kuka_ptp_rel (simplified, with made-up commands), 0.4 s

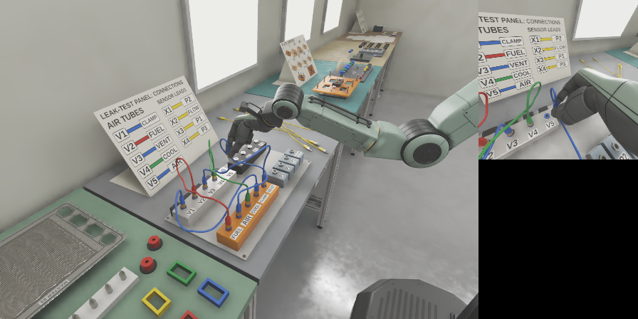R joints -22 31 81 -24 -73 74, 786 216 973, 32 35 -88, 72 -70 -1, 0, tips 19 46 148, 23 71 150, 8 54 76, -13 52 67. Torso joints 692. Base. Camera 374 808 1410, 45 -70 -55, -85 -53 -2

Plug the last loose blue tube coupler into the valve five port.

PTP_REL {A1 -1.27, A2 0.92, A3 -7.29, A4 -3.73, A5 6.39, A6 4.04}
GRIP(0.3)
